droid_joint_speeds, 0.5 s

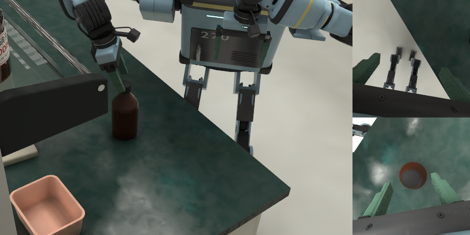R joints -16 125 54 97 132 -80 -64, 499 -289 196, -3 34 -94, 99 10 0, 72. L joints 141 14 -75 92 -68 108 -95, 432 17 269, 0 0 -100, 0 -100 0, 110. Torso joints 365. Camera 1653 -64 1067, -76 -4 -65, -12 99 7

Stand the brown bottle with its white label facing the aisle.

[-0.06, -0.01, -0.03, 0.10, -0.05, 0.13, 0.04, 0.35, 0.00, 0.00, 0.00, 0.00, 0.00, 0.00, 0.00, 0.00, 0.000]
